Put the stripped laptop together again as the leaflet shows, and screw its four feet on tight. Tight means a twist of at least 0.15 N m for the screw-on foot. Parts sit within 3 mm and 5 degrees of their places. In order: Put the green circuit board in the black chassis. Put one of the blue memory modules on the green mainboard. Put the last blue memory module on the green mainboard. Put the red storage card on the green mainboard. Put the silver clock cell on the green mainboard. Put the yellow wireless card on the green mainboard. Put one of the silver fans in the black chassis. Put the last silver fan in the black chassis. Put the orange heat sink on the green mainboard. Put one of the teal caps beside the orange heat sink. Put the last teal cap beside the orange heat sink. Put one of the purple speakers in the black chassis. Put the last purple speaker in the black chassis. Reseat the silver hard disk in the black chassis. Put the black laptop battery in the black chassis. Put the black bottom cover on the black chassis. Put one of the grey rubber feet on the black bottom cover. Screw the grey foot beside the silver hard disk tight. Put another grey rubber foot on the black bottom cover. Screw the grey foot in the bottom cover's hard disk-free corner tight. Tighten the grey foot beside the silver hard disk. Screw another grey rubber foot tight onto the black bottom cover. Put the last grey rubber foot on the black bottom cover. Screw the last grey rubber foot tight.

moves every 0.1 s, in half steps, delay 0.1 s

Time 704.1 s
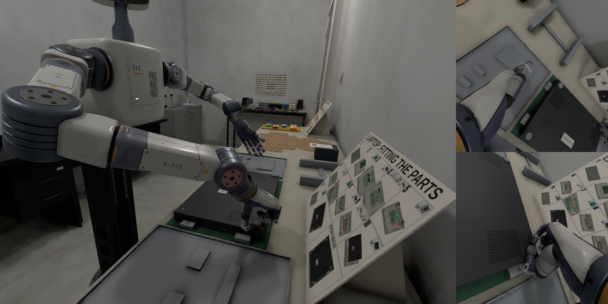C517 R520592373502600501586498551013t512527607i524566609m507545570r490541563l478540556e424518336 L525568489500550414430438464029t556396574i527357597m504346602r482355597l460377585e464514591

Rt496505500i503494499
Rt502508499i498493498
Rt505509498i495492497
Rt507507499
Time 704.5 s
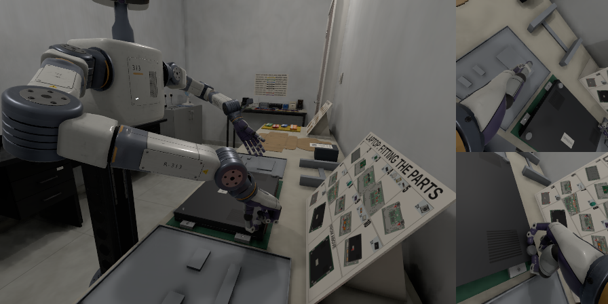C517 R520592373502600501586498551004t506533607i529559607m507545570r490541563l478540556e424518336 L525568489500550414430438464029t556396574i527357597m504346602r482355597l460377585e464514591

Rt506505498i496495498
Rt507505498
Rt507505497i495496497
Rt508504497i494496497
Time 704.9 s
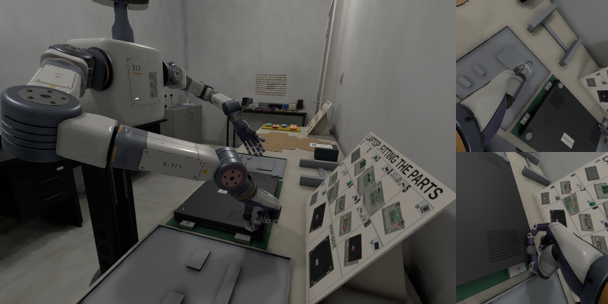C517 R520591372502600501586498551004t508533607i527559608m507545570r490541563l478540556e424518336 L525568489500550414430438464029t556396574i527357597m504346602r482355597l460377585e464514591

Rt509504497i494495497
Rt508505497i495494497
Rt508505496
hold
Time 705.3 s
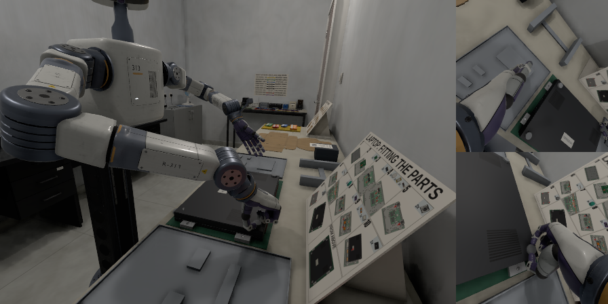C517 R519591372502600501586497551008t515531608i519563609m507545570r490541563l478540556e424518335 L524568489500550414430438464029t556396574i527357597m504346602r482355597l460377585e464514591

Rt503499499i499500499
Rt502498499i499503499
Rt502497499i499504499
Rt498498499i501503500
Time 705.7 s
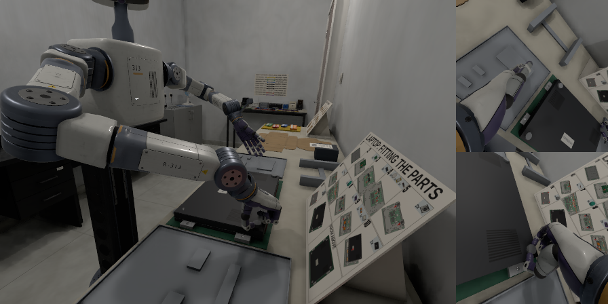C517 R520592372502600501586498551011t519528607i518565608m507545570r490541563l478540556e424518336 L525568489500550414430438464029t556396574i527357597m504346602r482355597l460377585e464514591

Rt493499500i507501500
Rt487502500i511498500
Rt487503500i511496500
Rt492505500i505495500
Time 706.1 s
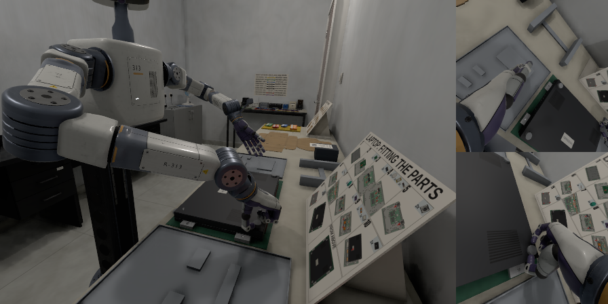C517 R520592373502600501586498551012t509528607i527566608m507545570r490541563l478540556e424518336 L525568489500550414430438464029t556396574i527357597m504346602r482355597l460377585e464514591

Rt500506499i500493499
Rt505509499i496491498
Rt506508498i495492497
Rt506506499i496495498
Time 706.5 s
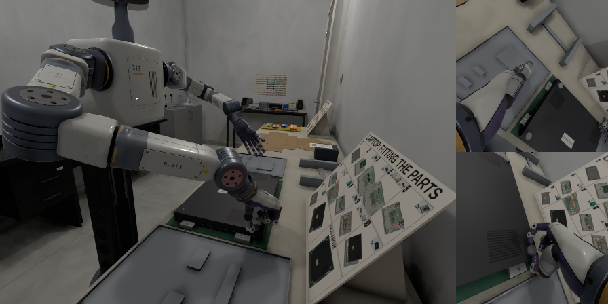C517 R520592372502600501586498551003t506533607i528558607m507545570r490541563l478540556e424518336 L525568489500550414430438464029t556396574i527357597m504346602r482355597l460377585e464514591

Rt506505498
Rt508504498i496496498
Rt508505497i495496497
Rt509504497i494496497
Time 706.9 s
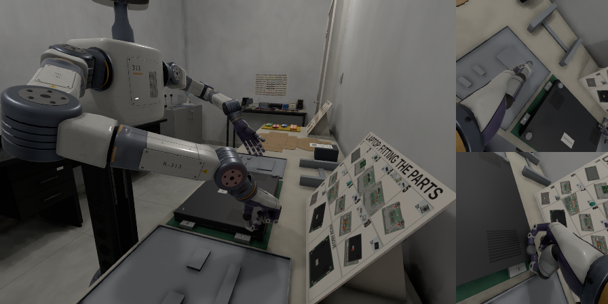C517 R520591372502600501586498551005t509533608i526560609m507545570r490541563l478540556e424518336 L525568489500550414430438464029t556396574i527357597m504346602r482355597l460377585e464514591

Rt509504497i495494497
Rt508505497i495493497
Rt507505497
hold
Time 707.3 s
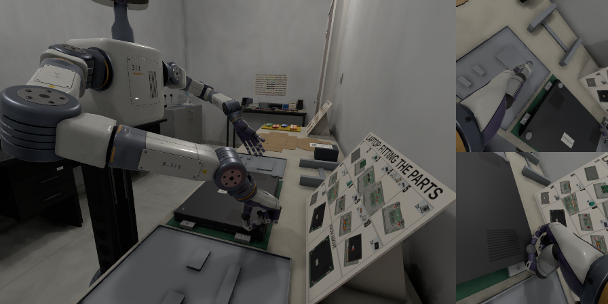C517 R519591372502600501586497551008t516531608i519563609m507545570r490541563l478540556e424518335 L524568489500550414430438464029t556396574i527357597m504346602r482355597l460377585e464514591

Rt503498499i500502500
Rt502497499i499504500
Rt500497499i500504499
Rt495499499i505502499
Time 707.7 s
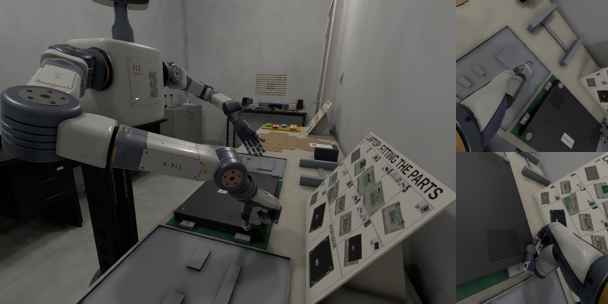C517 R520592372502600501586498551013t519527607i517565609m507545570r490541563l478540556e424518336 L525568489500550414430438464029t556396574i527357597m504346602r482355597l460377585e464514591

Rt489501500i510499500
Rt487503500i512496500
Rt490504500i508495500
Rt497506499i502494499
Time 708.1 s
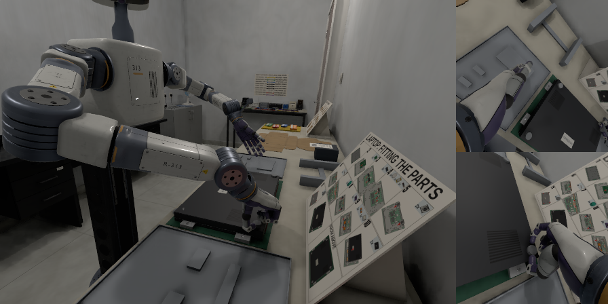C517 R520592373502600501586498551011t507528607i529564608m507545570r490541563l478540556e424518336 L525568489500550414430438464029t556396574i527357597m504346602r482355597l460377585e464514591

Rt503508499i497492498
Rt506509498i495492497
Rt507506499i496494498
hold
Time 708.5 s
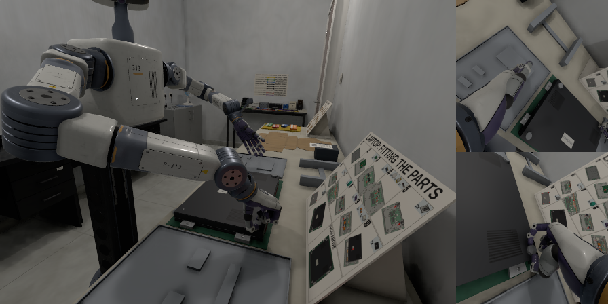C517 R520592372502600501586498551003t506534607i528558607m507545570r490541563l478540556e424518336 L525568489500550414430438464029t556396574i527357597m504346602r482355597l460377585e464514591

Rt507504498i496496498
Rt508504497i495496497
Rt508504497i494496497
Rt509504497i494495497
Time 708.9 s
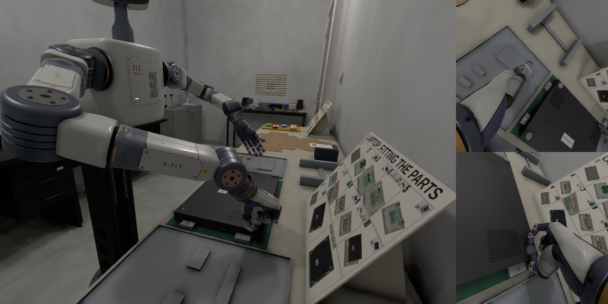C517 R519591372502600501586498551005t510532608i526561609m507545570r490541563l478540556e424518336 L525568489500550414430438464029t556396574i527357597m504346602r482355597l460377585e464514591

Rt508505497i494494497
Rt507505497
Rt506506496
Rt503499499i499500499
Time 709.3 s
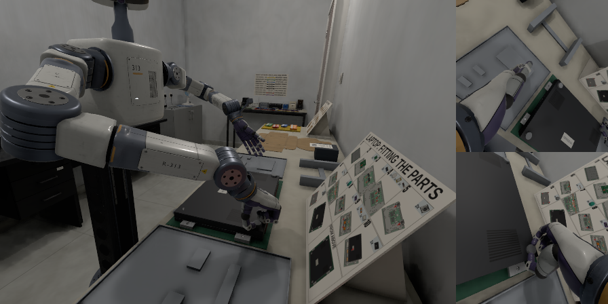C517 R519591372502600501586498551008t517530608i518563609m507545570r490541563l478540556e424518335 L524568489500550414430438464029t556396574i527357597m504346602r482355597l460377585e464514591

Rt503497499i500503500
Rt501497499i499504499
Rt497498499i502503499
Rt491500500i508500500
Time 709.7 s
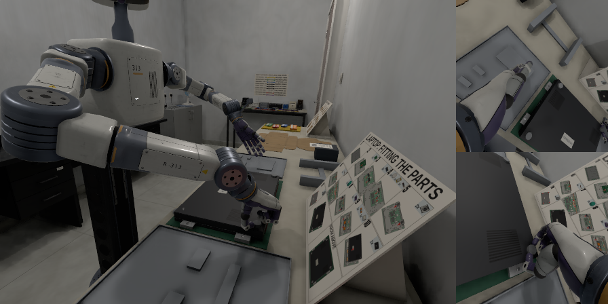C517 R520592373502600501586498551013t519527607i517566608m507545570r490541563l478540556e424518336 L525568489500550414430438464029t556396574i527357597m504346602r482355597l460377585e464514591

Rt487502500i512497500
Rt488503500i510496500
Rt494505500i504495500
Rt501507499i499493499
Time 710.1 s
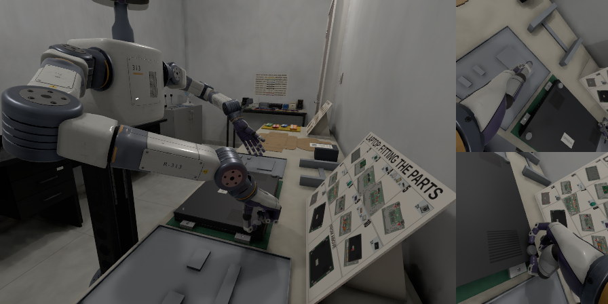C517 R520592373502600501586498551010t505529607i530563608m507545570r490541563l478540556e424518336 L525568489500550414430438464029t556396574i527357597m504346602r482355597l460377585e464514591

Rt506509498i496491497
Rt507507499i496493498
Ri496495498
Rt506505498
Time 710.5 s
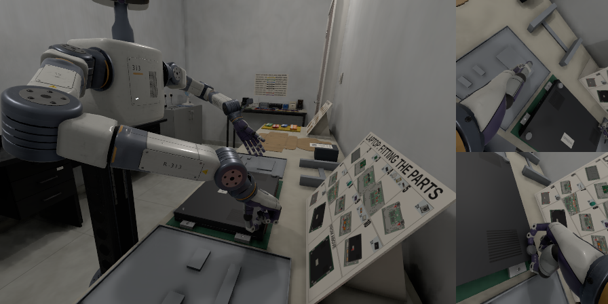C517 R520592372502600501586498551004t507533607i528558608m507545570r490541563l478540556e424518336 L525568489500550414430438464029t556396574i527357597m504346602r482355597l460377585e464514591

Rt507505497i495496497
Rt508505497i495496497
Rt509504497i494495497
Rt509505497i495494497
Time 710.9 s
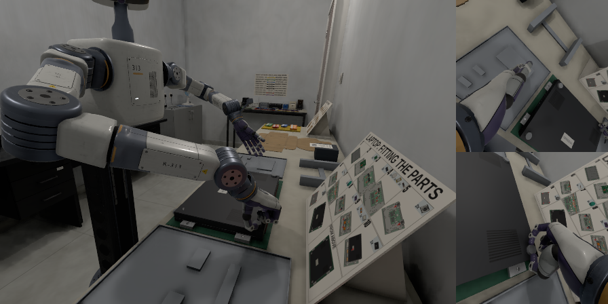C517 R519591372502600501586498551006t510532608i524562609m507545570r490541563l478540556e424518336 L524568489500550414430438464029t556396574i527357597m504346602r482355597l460377585e464514591

Rt508505497i495493497
Rt507506496
Rt504499499i498500499
Rt503498498i500502499
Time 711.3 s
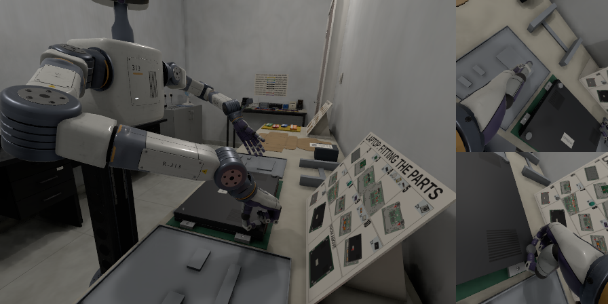C517 R520591372502600501586498551009t517530608i518563609m507545570r490541563l478540556e424518336 L525568489500550414430438464029t556396574i527357597m504346602r482355597l460377585e464514591

Rt502497499i499504499
Rt500498499i501503499
Rt494499500i506501500
Rt488501500i511498500
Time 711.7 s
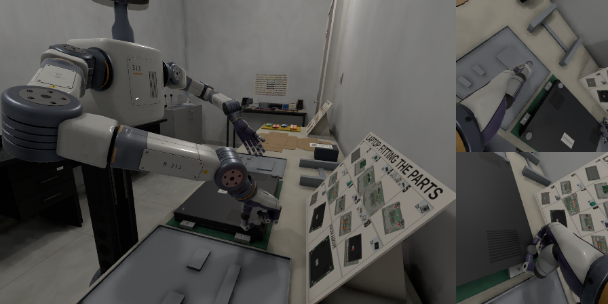C517 R520592373502600501586498551014t519527607i518567608m507545570r490541563l478540556e424518336 L525568489500550414430438464029t556396574i527357597m504346602r482355597l460377585e464514591

Rt486503500i511496500
Rt491504500i506495500
Rt499506499i501494499
Rt505508499i497492498
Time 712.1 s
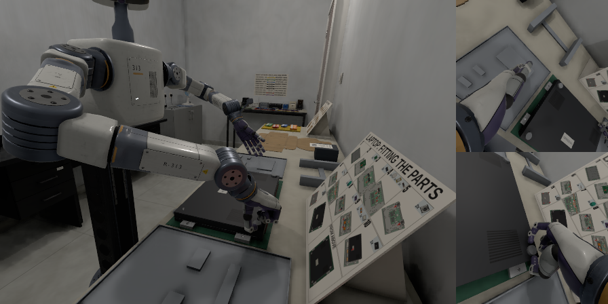C517 R520592373502600501586498551008t504530607i530562608m507545570r490541563l478540556e424518336 L525568489500550414430438464029t556396574i527357597m504346602r482355597l460377585e464514591

Rt506509498i495492497
Rt506506499i496495498
Rt506505498i496495498
Rt507505498i496495498
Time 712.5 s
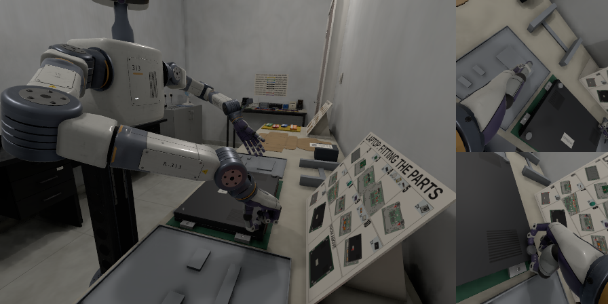C517 R520592372502600501586498551004t507533607i528559608m507545570r490541563l478540556e424518336 L525568489500550414430438464029t556396574i527357597m504346602r482355597l460377585e464514591

Rt507505497i495496497
Rt508504497i494496497
Rt509505497i494495497
Rt509505497
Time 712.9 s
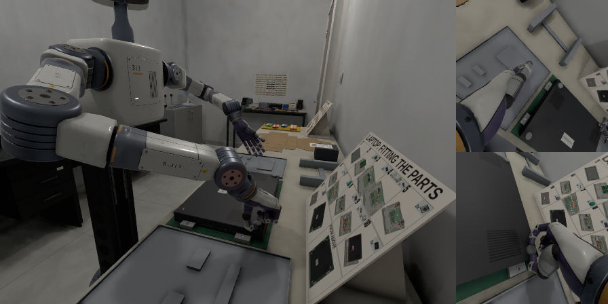C517 R519591372502600501586498551006t512532608i523562609m507545570r490541563l478540556e424518335 L524568489500550414430438464029t556396574i527357597m504346602r482355597l460377585e464514591

Ri498493497
Rt506506496
Rt503499499i498501499
Rt503497499i499504499
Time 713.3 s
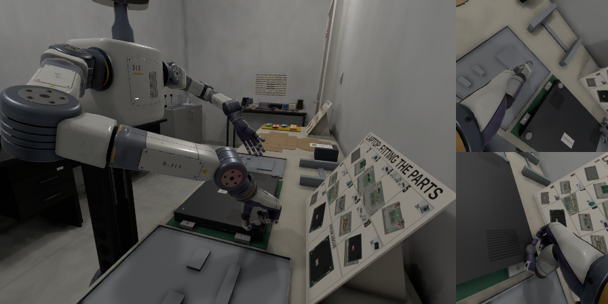C517 R520591372502600501586498551009t518530608i518563609m507545570r490541563l478540556e424518336 L525568489500550414430438464029t556396574i527357597m504346602r482355597l460377585e464514591

Rt501497499
Rt497498499i504502500
Rt490500500i509499500
Rt487502500i512496500
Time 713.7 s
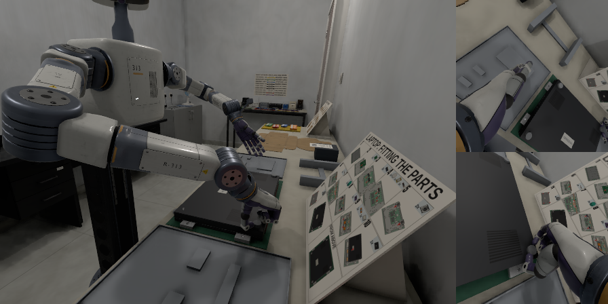C517 R520592373502600501586498551014t517526607i520567608m507545570r490541563l478540556e424518336 L525568489500550414430438464029t556396574i527357597m504346602r482355597l460377585e464514591

Rt489504500i509495500
Rt496505500i503495500
Rt502508499i498493498
Rt505509498i495492497
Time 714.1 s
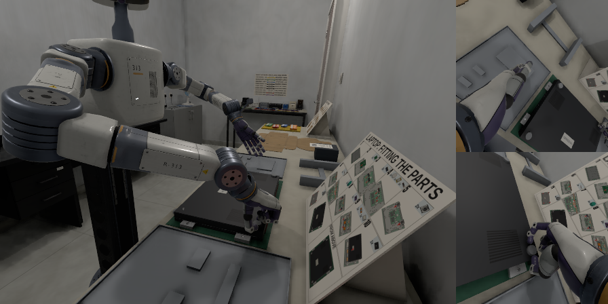C517 R520592373502600501586498551007t505531607i530561608m507545570r490541563l478540556e424518336 L525568489500550414430438464029t556396574i527357597m504346602r482355597l460377585e464514591

Rt506507499
Rt506505498i496495498
Rt506505498i495495498
Rt507505497i495496497
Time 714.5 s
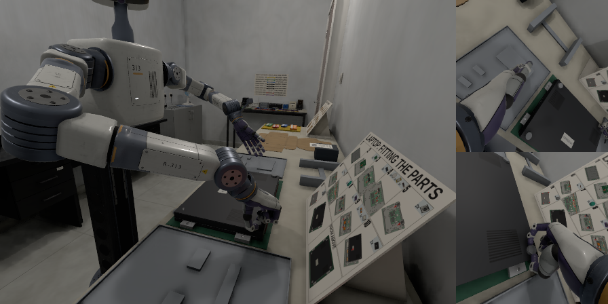C517 R520592372502600501586498551004t508533607i528559608m507545570r490541563l478540556e424518336 L525568489500550414430438464029t556396574i527357597m504346602r482355597l460377585e464514591

Rt508505497i495496497
Rt509505497i495495497
Rt509505497i495494497
Rt508505496i495493496
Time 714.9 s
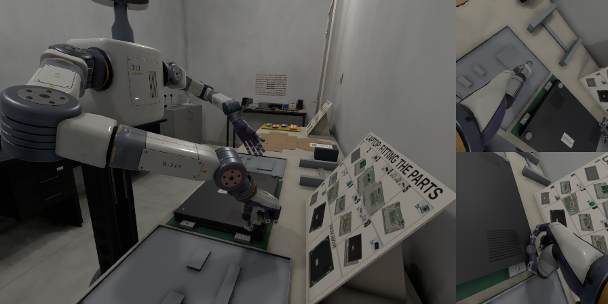C517 R519591372502600501586497551007t513531608i522563609m507545570r490541563l478540556e424518335 L524568489500550414430438464029t556396574i527357597m504346602r482355597l460377585e464514591

Rt507506496i498493497
Rt504499498i499500499
Rt502498499i500503500
Rt501497499i499504500
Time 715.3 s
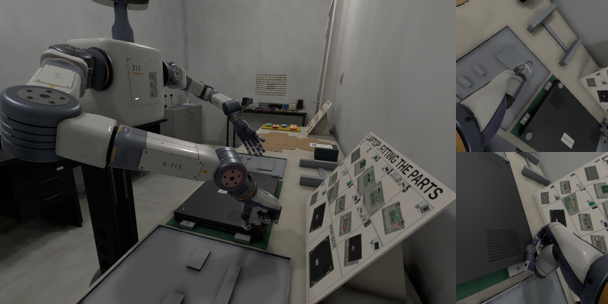C517 R520592372502600501586497551010t519529607i518563608m507545570r490541563l478540556e424518336 L525568489500550414430438464029t556396574i527357597m504346602r482355597l460377585e464514591

Rt498498500i501503500
Rt493500500i507501500
Rt488502500i512497500
Rt487503500i511496500
